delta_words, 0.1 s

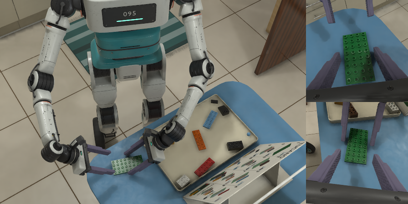R -137 1399 678, 71 68 18, 24 0 -97, 76. L -57 1441 698, -67 72 -15, -22 0 98, 78. Base. Camera 1462, 2 82 57, 100 -3 0

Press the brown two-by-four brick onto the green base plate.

R right 0 L right 6 up 6 away 1
